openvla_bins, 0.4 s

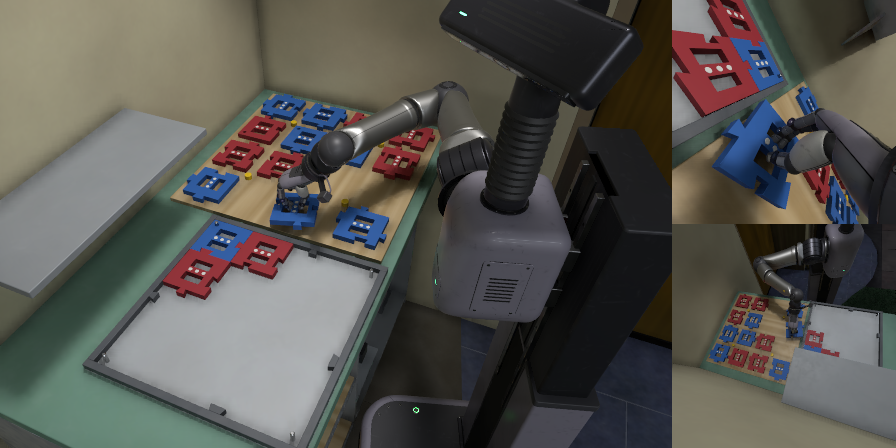R -93 -44 1178, 3 64 77, -97 -18 18, 10, tips 12 27 105, 22 48 105, 9 50 105, -8 35 48. Base. Camera 1655, 0 -73 -69

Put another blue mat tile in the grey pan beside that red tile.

88 147 105 129 87 89 0 129 128 127 128 128 128 127 128 127 127 129 127 128 128 128
